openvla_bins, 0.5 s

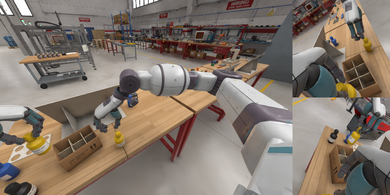R -175 145 479, -1 83 56, -95 16 -25, 30, tips 22 33 153, 30 84 154, 6 84 154. L -449 146 371, 0 82 57, -58 46 -67, 20, tips 21 -35 153, 29 -75 154, 5 -77 154. Base. Head -34 34. Camera 1411, 0 -82 -57

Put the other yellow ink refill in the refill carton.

146 138 138 129 147 139 116 128 119 128 128 137 128 128 137 128 153 116 148 128 93 103 11 128 128 128 128 128 128 128 128 128 128 128 128 128 128
